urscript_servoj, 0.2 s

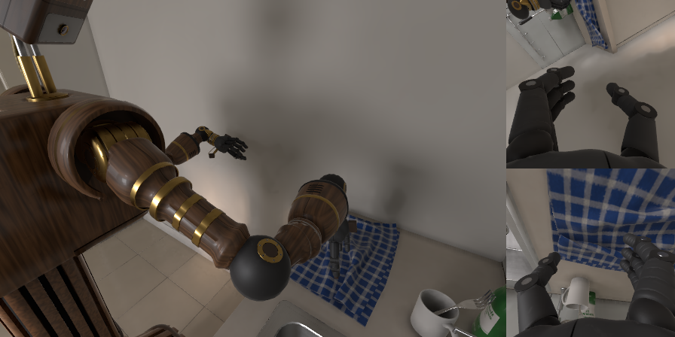R joints -4 69 96 56 -90 -8, 430 -619 996, -2 -22 -98, 97 23 -7, 96, tips 0 -58 145, 23 56 146, 0 56 147, -23 56 146. L joints 36 -11 72 -118 85 79, 665 -77 1122, 13 -95 -28, 48 30 -82, 49, tips 0 34 145, 23 -33 147, 0 -32 147, -23 -33 147. Torso joints 868. Camera -137 -731 1569, 72 53 -45, 59 -81 -2
servoj([-0.0777, 1.2008, 1.6724, 0.9778, -1.5669, -0.1405]) # right
rq_move(61) # right
set_thumb([0.000, -0.058, 0.145]) # right
set_index([0.023, 0.056, 0.146]) # right
set_middle([0.000, 0.056, 0.147]) # right
set_ring([-0.023, 0.056, 0.146]) # right
servoj([0.6238, -0.1842, 1.2483, -2.0518, 1.4786, 1.3777]) # left
rq_move(156) # left
set_thumb([0.000, 0.034, 0.145]) # left
set_index([0.023, -0.033, 0.147]) # left
set_middle([0.000, -0.032, 0.147]) # left
set_ring([-0.023, -0.033, 0.147]) # left
set_torso([0.868])

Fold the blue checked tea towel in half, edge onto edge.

servoj([-0.0969, 1.2367, 1.5660, 1.1147, -1.5041, -0.5380]) # right
rq_move(59) # right
set_index([0.023, 0.057, 0.147]) # right
set_ring([-0.023, 0.057, 0.147]) # right
rq_move(155) # left
set_middle([0.000, -0.033, 0.147]) # left
